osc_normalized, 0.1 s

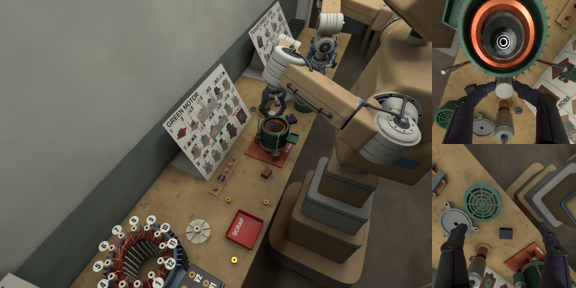R 255 -205 134, 0 -1 -100, -69 72 0, 126, tips 0 -75 146, 0 74 147. L 366 -15 125, 0 1 -100, 86 51 0, 24, tips 0 21 146, 0 -20 146. Base. Camera 145 753 862, 37 -54 -76, -88 -48 -9

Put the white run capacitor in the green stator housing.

[0.000, 0.000, 0.000, 0.000, 0.000, 0.000, -1.00, 0.000, 0.000, 0.000, 0.000, 0.000, 0.000, -0.002, 0.000, -0.001, 0.000, 0.000, 0.000, 0.86, 0.000, 0.057, 0.021, 0.000, -0.087, 0.034, 0.000, 0.000, 0.000]
